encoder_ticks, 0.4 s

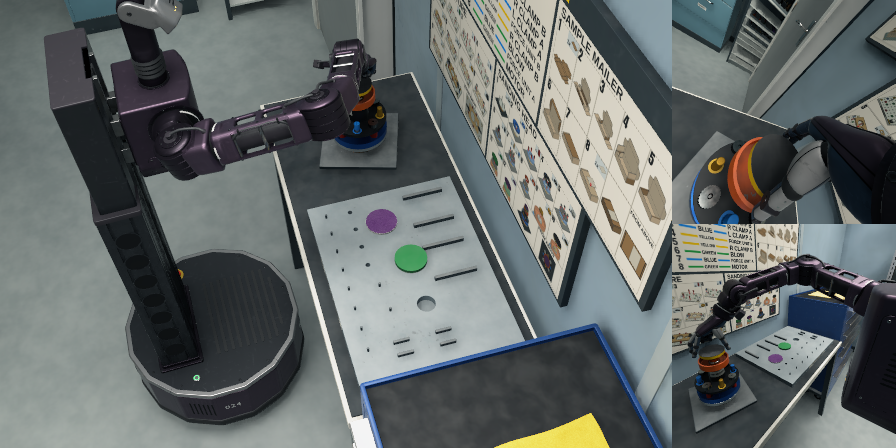R joints 107 19 -111 93 -83 38 -166, 517 81 208, 0 0 -100, 50 86 0, 81, tips 13 -10 103, 20 89 104, 5 89 105, -8 34 55, -18 32 50. Torso joints 594. Base. Camera 131 -1399 1577, 12 61 -78, 96 -28 -7
3265,2261,789,3105,1101,2483,165,81,13,-10,103,20,89,104,5,89,105,-8,34,55,-18,32,50,594,0,0,2048

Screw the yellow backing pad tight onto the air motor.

3265,2261,789,3104,1102,2484,165,78,13,-6,104,20,83,105,5,84,105,-8,34,56,-18,33,50,594,0,0,2048
